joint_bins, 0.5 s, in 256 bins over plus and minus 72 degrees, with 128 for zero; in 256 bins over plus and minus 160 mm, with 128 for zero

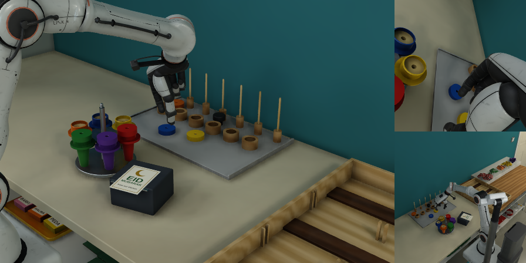R joints 8 15 95 21 68 -111, 651 41 126, 10 -6 -99, 44 90 -1, 38, tips 22 26 176, 21 107 178, 9 62 105, -14 57 94, -30 56 84. Torso joints 426. Base. Camera -351 -1011 779, 66 61 -44, 68 -73 0

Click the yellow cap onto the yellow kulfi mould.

121 142 119 130 89 168 70 128 128 128 128 128 128 128 128 128 128 128 128 128 128 128 128 128 128 128
